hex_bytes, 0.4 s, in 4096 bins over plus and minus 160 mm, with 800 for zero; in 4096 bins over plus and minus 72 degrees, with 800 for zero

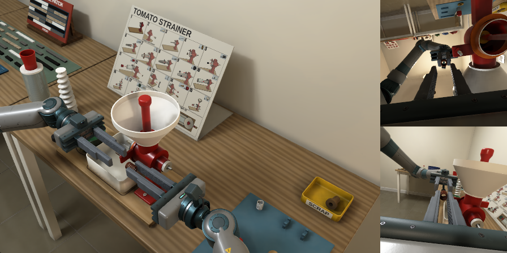R -118 671 623, -75 2 66, 66 -1 76, 18. L -174 670 671, 75 0 -66, 66 0 75, 35. Base. Camera 888, 1 65 76, 100 -2 0

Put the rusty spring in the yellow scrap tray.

6B4A0D3518B55CE60AFF28007FB79C800800800BAE800800800
